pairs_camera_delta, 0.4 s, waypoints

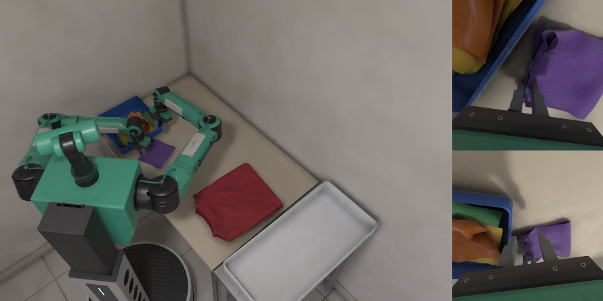R -345 -112 1950, -14 78 60, 86 40 -32, 40. L -431 11 1925, 0 61 79, 93 29 -23, 15. Base. Camera 1543, 0 -61 -79

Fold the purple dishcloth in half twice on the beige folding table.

R: position x=+0 y=+0 z=+0 | L: position x=+2 y=+0 z=+0 rotation rx=-0.1 ry=+0.0 rz=+0.0 grip=+6 | base forward=+0 left=+0 turn_left=+0.0
